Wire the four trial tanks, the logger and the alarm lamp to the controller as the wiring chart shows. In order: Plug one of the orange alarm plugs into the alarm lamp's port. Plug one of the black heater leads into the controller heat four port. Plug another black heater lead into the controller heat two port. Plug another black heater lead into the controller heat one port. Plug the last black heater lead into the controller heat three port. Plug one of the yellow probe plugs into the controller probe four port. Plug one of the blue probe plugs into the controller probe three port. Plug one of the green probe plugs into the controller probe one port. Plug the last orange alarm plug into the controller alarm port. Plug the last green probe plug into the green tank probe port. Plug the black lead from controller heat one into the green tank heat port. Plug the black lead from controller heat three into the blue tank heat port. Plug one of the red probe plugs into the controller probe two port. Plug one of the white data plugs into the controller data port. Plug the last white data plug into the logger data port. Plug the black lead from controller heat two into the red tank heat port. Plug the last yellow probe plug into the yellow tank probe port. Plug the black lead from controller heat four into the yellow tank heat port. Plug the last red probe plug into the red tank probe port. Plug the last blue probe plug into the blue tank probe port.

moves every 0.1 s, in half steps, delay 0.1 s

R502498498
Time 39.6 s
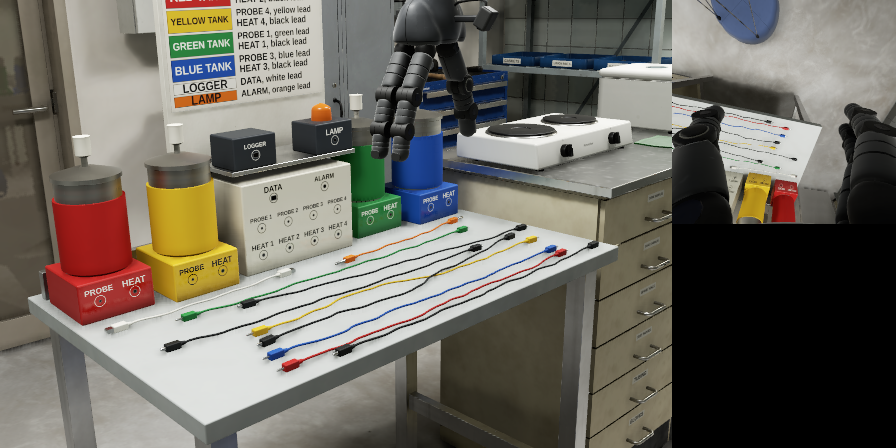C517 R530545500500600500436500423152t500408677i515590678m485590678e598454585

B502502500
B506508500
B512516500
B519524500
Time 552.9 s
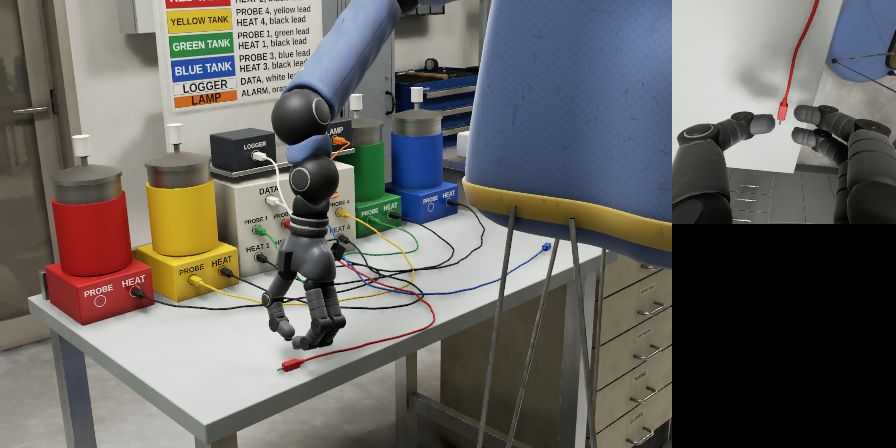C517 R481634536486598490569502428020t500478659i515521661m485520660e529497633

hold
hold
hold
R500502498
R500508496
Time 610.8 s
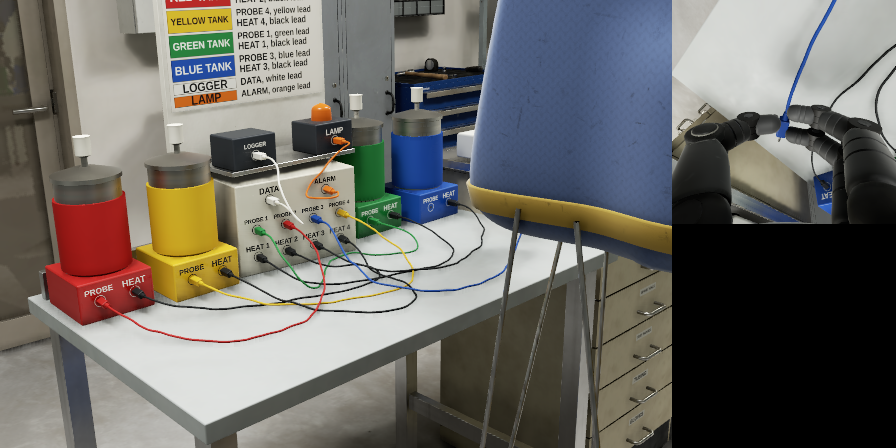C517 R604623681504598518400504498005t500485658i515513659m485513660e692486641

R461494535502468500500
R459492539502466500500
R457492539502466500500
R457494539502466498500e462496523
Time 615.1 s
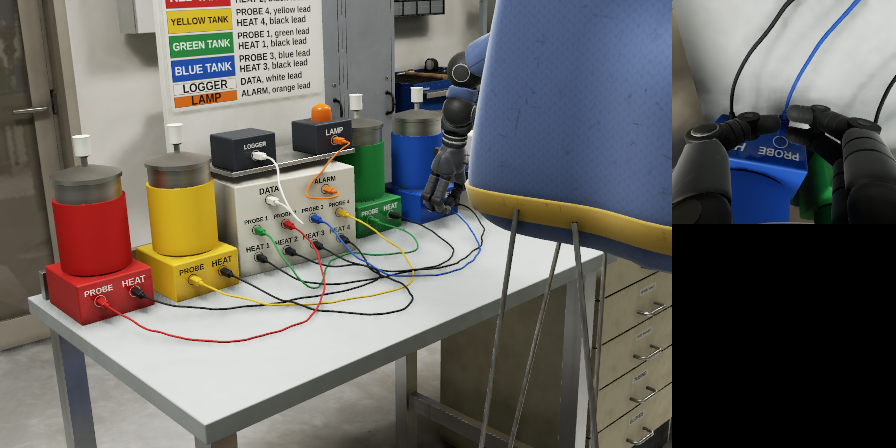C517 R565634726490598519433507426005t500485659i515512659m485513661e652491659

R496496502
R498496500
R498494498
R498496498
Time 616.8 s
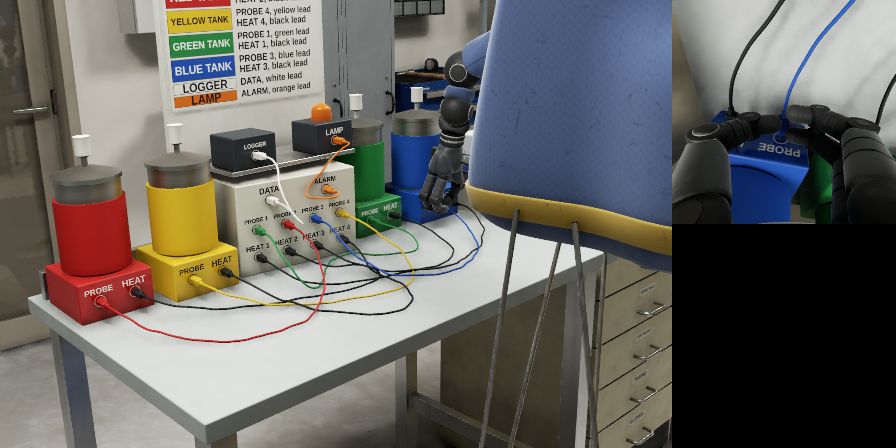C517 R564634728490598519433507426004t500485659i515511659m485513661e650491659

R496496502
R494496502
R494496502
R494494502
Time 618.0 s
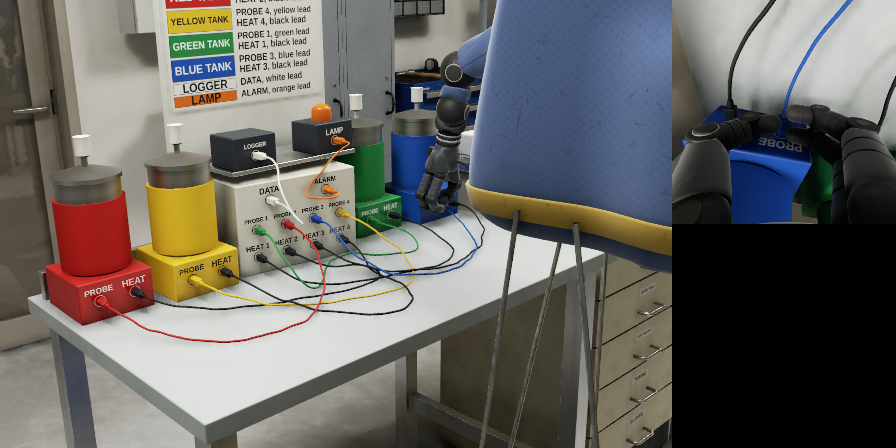C517 R562634730490598519433507426004t500485659i515511659m485513661e647492660

Rt500513492i500490495m500487493
R496496500t500510494i500493496m500490495
Rt500507496i500495498m500492496
R498496498t500506497i500496498m500493497
Rt500505497i500497498m500494497
Rt500504498i500498499m500495498
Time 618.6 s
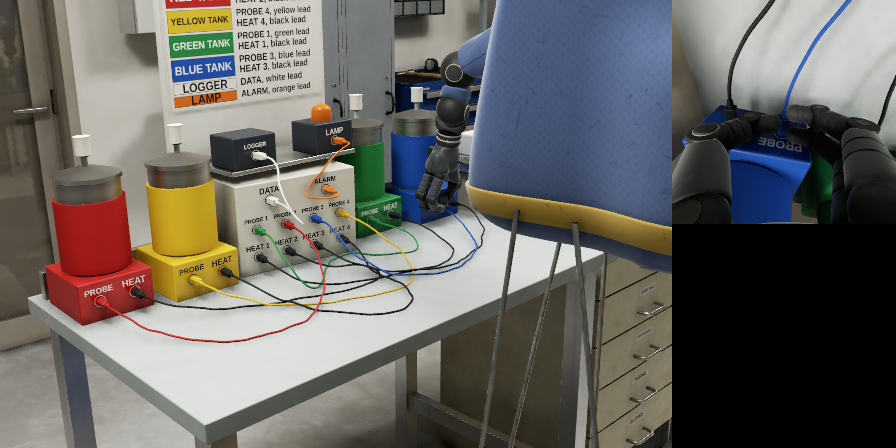C517 R562634730490598519433507426004t500485659i515511660m485513661e648492660

Rt500503498
Rm500496498
R500494498t500503499i500498499
R500494496t500502499
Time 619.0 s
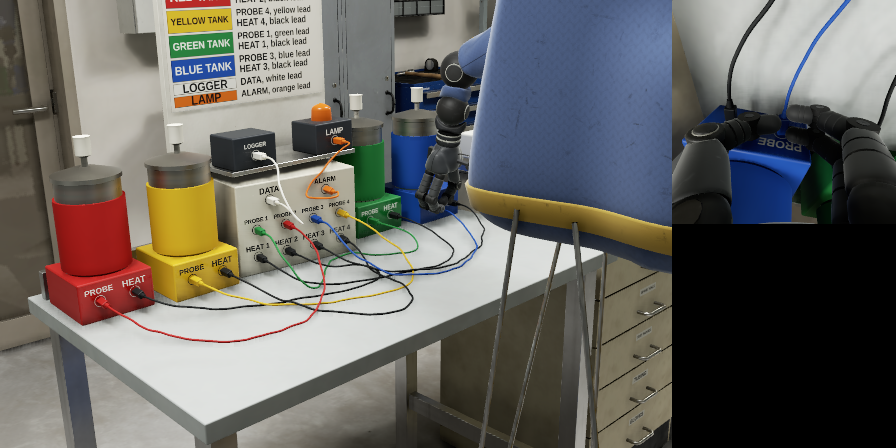C517 R562634730490598519433507426004t500485659i515512660m485513661e648492660

R502494496i500499499e490498502
R502496494m500497498
R502496494
hold
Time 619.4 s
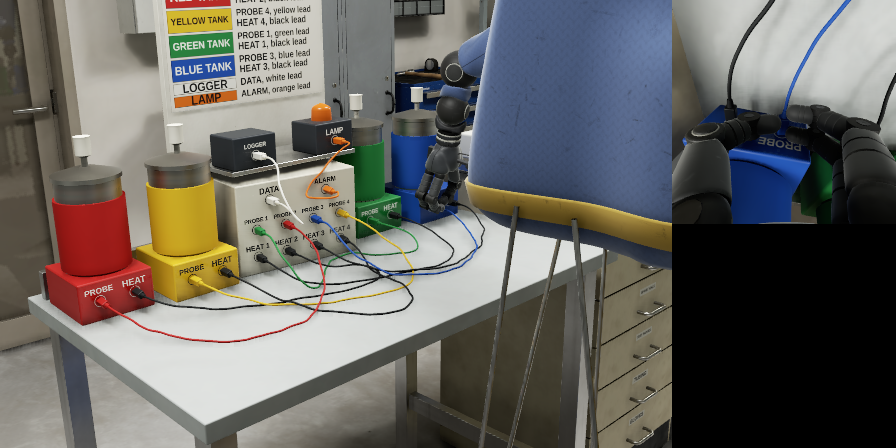C517 R562634729489598519433507426005t500485659i515512660m485513661e648490660

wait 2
Ri500499500
Rt500502499m500498499
Rt500501500m500499500
Rt500499500i500501500m500501500
Rt500497500i500503500m500502500
Rt500496500i500504500m500504500
Rt500494500i500507500m500508500
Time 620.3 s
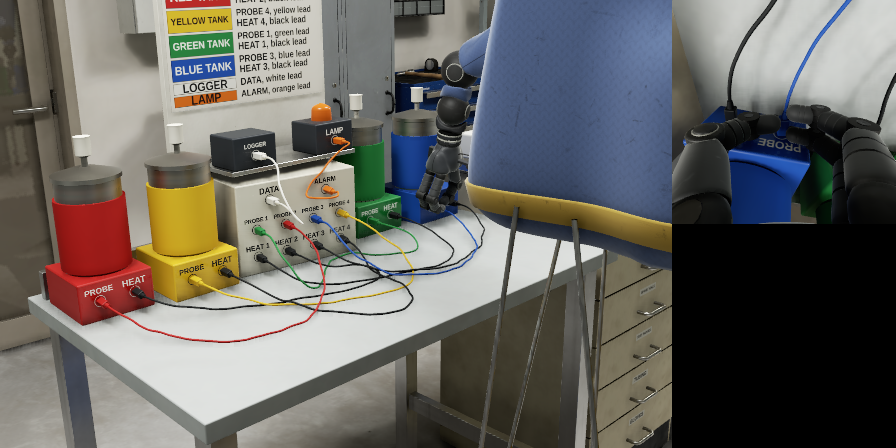C517 R562634729490598519433507426006t500484659i515512660m485514661e648491660

Rm500506499
hold
Ri500502500m500501499
hold
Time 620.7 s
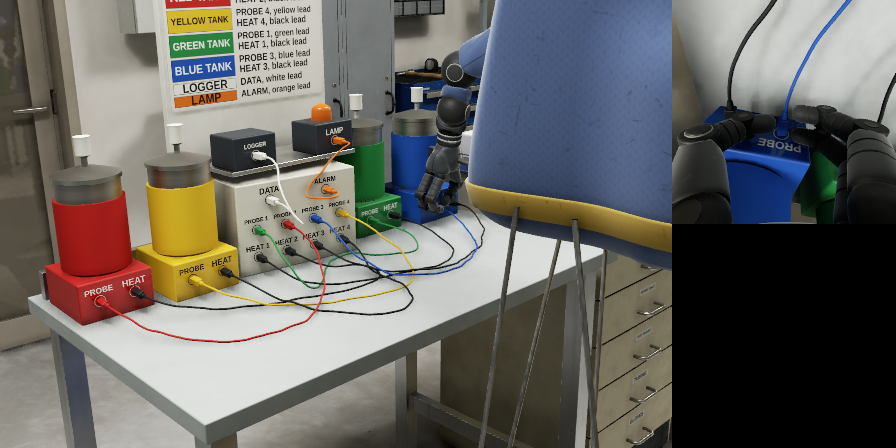C517 R562634729490598519433507426019t500478659i515519660m485520661e648491660

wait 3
R502492496
R502488496
R504482494
R506480492
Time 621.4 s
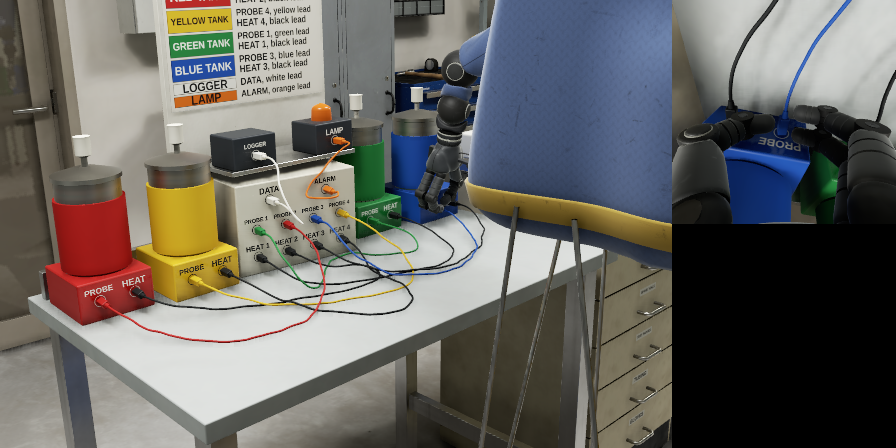C517 R562633729489598519433507426019t500478659i515520660m485520660e649490659

R508480488
R508482486
R510484486
R512488484
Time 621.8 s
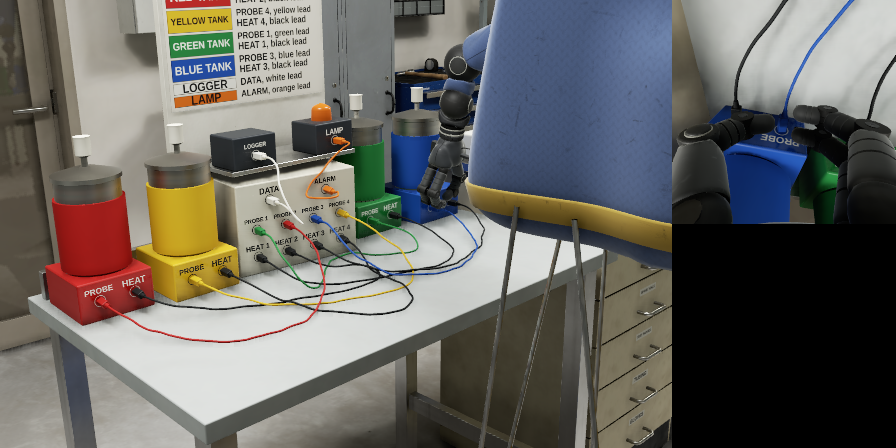C517 R564629727490598519433507426019t500478659i515520660m485520660e652489659

R514492484
R512494482
R508494486
R506494490
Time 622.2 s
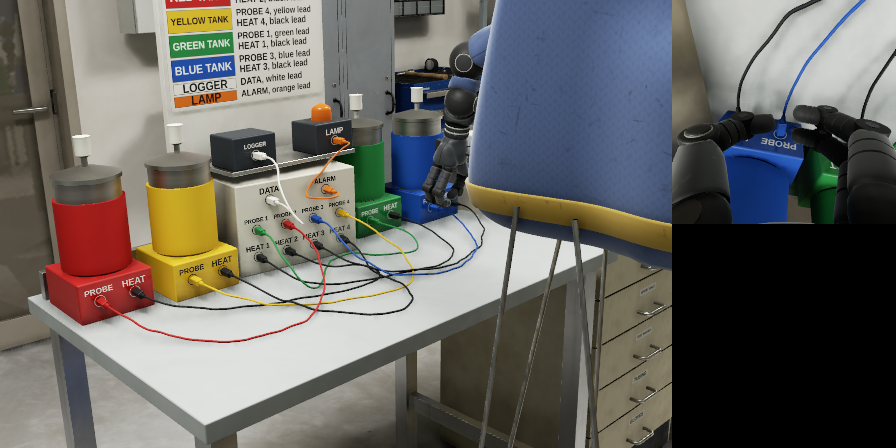C517 R566628724489598519433507426019t500478659i515520660m485520660e656488658

hold
hold
hold
R504486494t500492500i500509500m500508500
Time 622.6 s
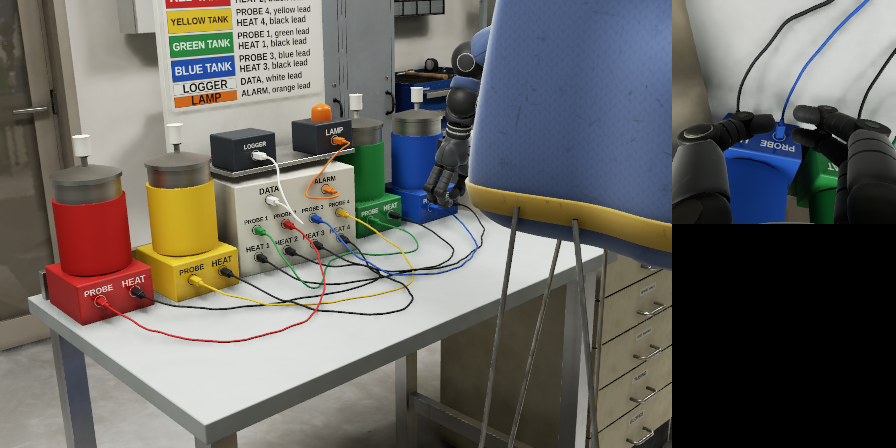C517 R567628723489598519433507426019t500478659i515520660m485520660e657488657

R508474490t500485501i500517503m500516503
R512460486t500483509i500524516m500523516
R516454480t500477517i500524517m500524517
R521450470t500472515i500526512m500526512
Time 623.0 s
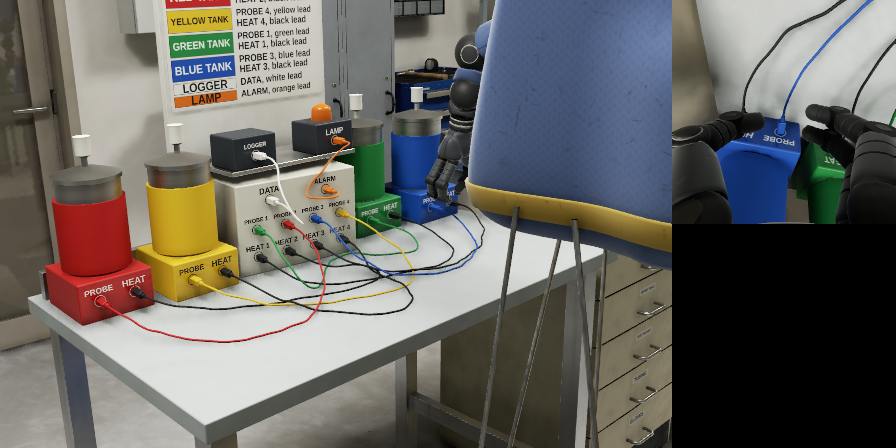C517 R569622721489598519433507426055t500462665i515540670m485540671e661487656

R531448463t500471508i500525504m500525504
R541448449t500472502i500522501m500523501
R547450437t500473499i500525500m500525500
R555454429t500481500i500522500m500522500
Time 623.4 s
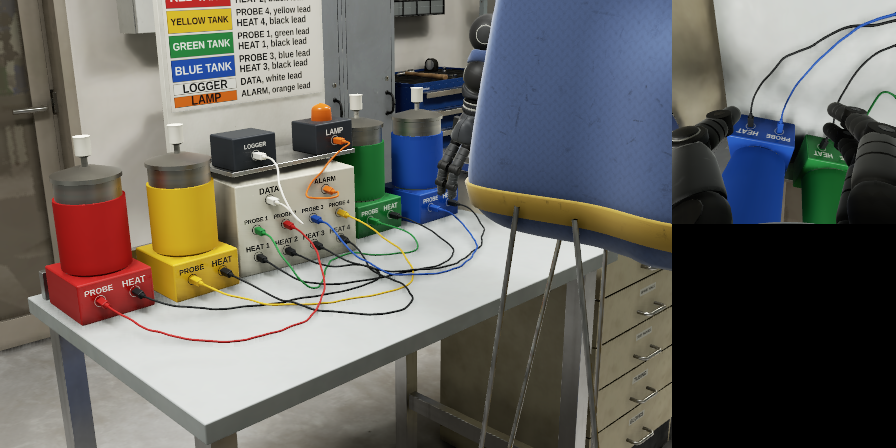C517 R576612712489597520433508426122t500426677i515570678m485570679e673484651

R558458425i500515500
R557466427t500496501i500508500m500508500
R553472431t500495499
R551478437t500497499m500501500
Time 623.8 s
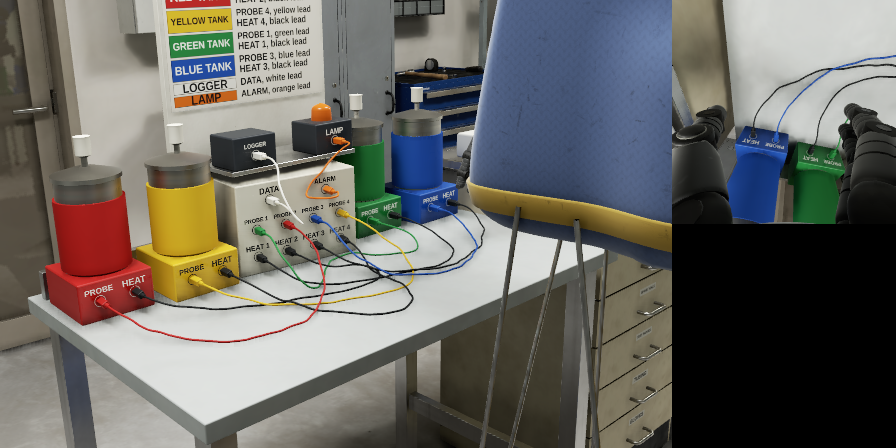C517 R588604697489597520433508426152t500410678i515590678m485591678e690483642

R551484439
R549488439e555506459
R549486439
R547484441
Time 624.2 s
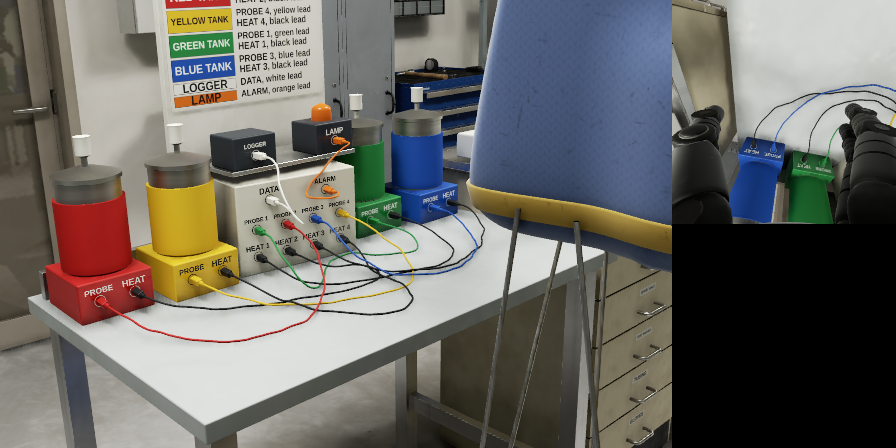C517 R599601684489597520433508426152t500408677i515591678m485590678e704483633

R545484443e551510451
R545486443
R545486443
R545488443e547510447
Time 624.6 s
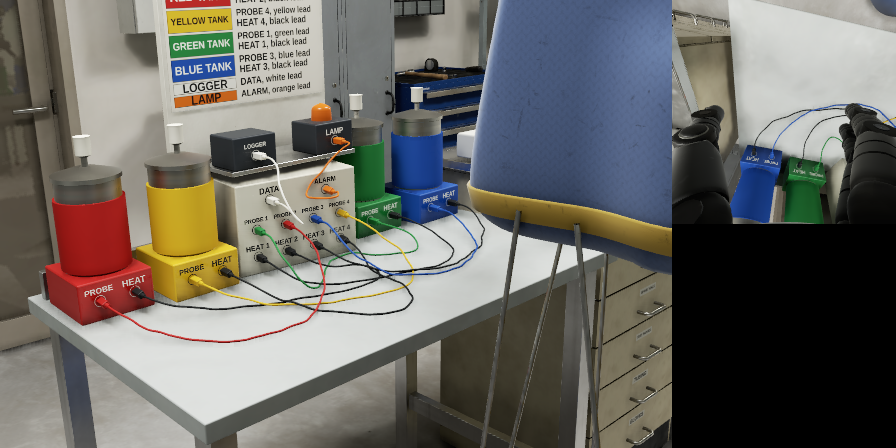C517 R609598673489597520433508426152t500408677i515591678m485591678e715485622

R543490445
R539492447
R541494447
R539492449e541508445
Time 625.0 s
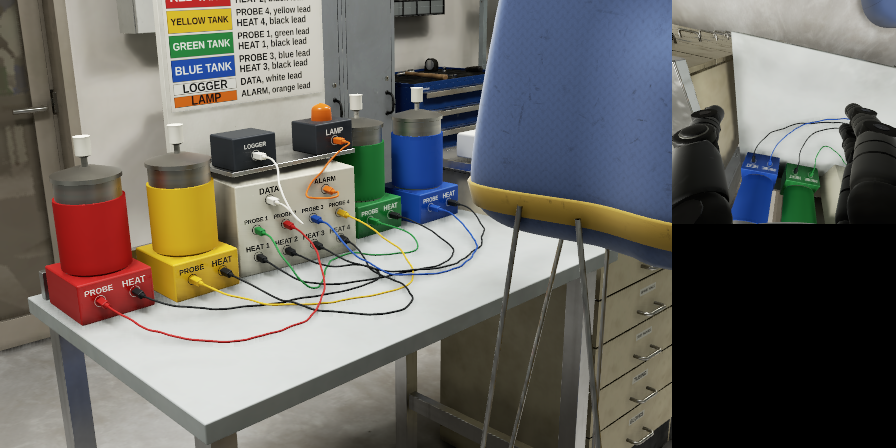C517 R618597661489598519433508426152t500408677i515591678m485591678e725486611

R539494451
R533496455
R525494463
R519498474e519504468
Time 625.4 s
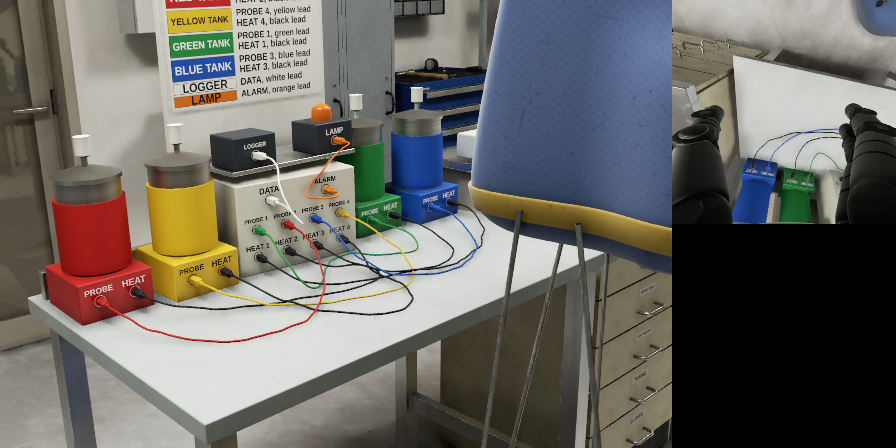C517 R626596652489597520433508426152t500408677i515591678m485591678e733487600

R512498482
R506498492
R502498496
hold
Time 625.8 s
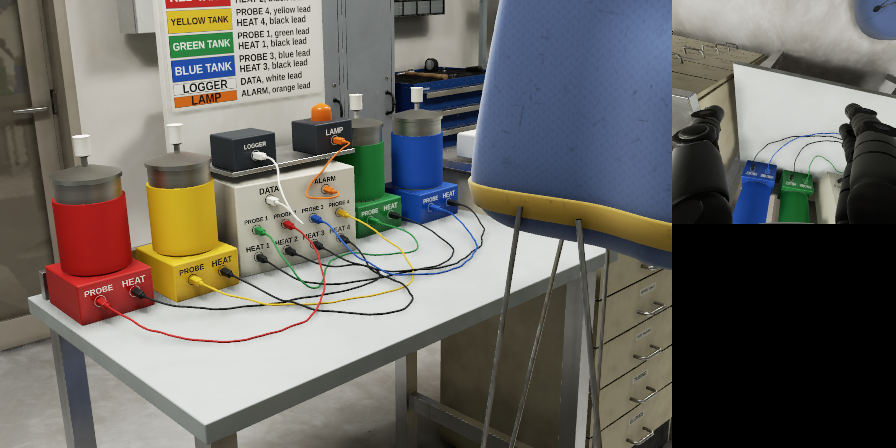C517 R629596649489598519433507426152t500408677i515591678m485591678e736487596

hold
hold
hold
hold
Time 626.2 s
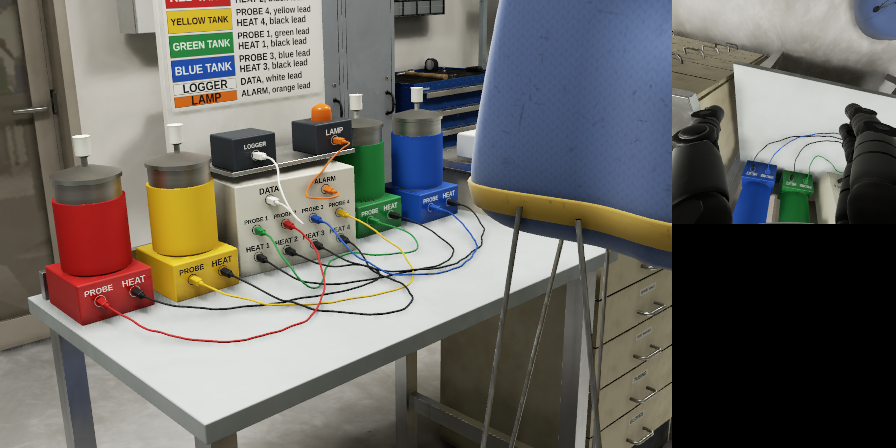C517 R629596649489598519433507426152t500408677i515591678m485591678e736487596

hold
hold
hold
hold
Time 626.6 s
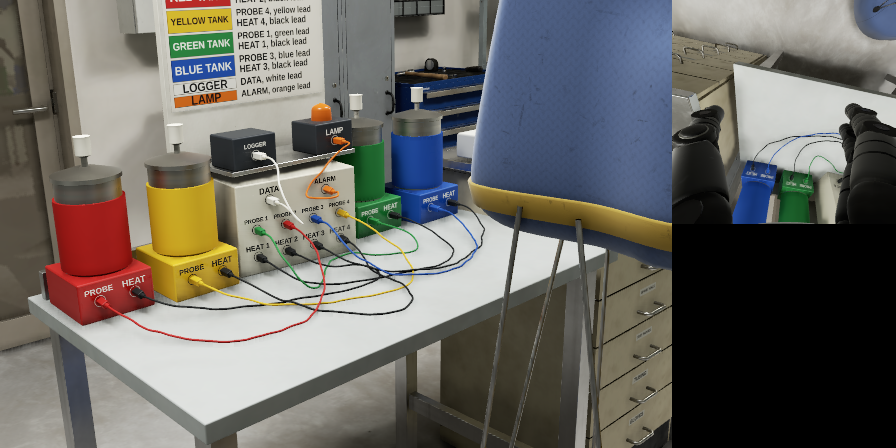C517 R629596649489598519433507426152t500408677i515591678m485591678e736487596

done
